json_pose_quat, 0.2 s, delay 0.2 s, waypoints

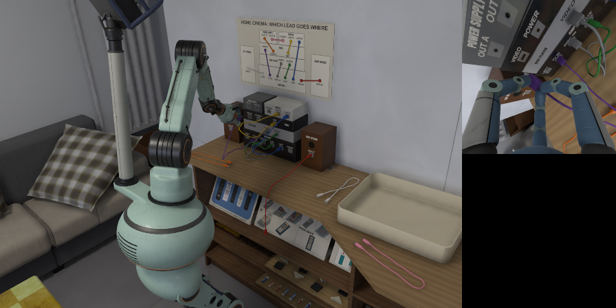R 595 292 186, 77 6 -63, -63 -5 -78, 13, tips 0 -23 144, 7 6 137, -8 7 137. Base. Camera -691 -986 923, 62 64 -45, 69 -72 -7
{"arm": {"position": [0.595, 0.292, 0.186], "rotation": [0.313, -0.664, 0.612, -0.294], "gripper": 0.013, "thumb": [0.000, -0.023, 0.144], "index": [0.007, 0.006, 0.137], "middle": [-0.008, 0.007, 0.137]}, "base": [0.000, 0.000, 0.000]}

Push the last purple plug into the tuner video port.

{"arm": {"position": [0.618, 0.285, 0.183], "rotation": [0.315, -0.640, 0.629, -0.311], "gripper": 0.001, "thumb": [0.000, -0.007, 0.135], "index": [-0.002, -0.001, 0.130], "middle": [0.003, 0.000, 0.129]}}
